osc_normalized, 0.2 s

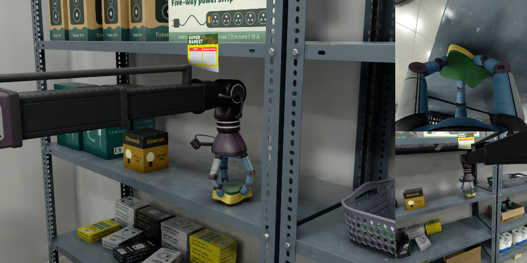R 670 551 34, 3 -3 -100, 71 70 0, 52, tips 0 -34 147, 30 17 148, -30 17 148. Camera 630 -589 417, -4 98 -20, 100 4 0

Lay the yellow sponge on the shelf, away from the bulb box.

[0.000, 0.001, -0.006, 0.000, 0.000, 0.000, 0.48, 0.000, 0.000, 0.000, 0.000, 0.000, 0.000, 0.000, 0.000, 0.000]
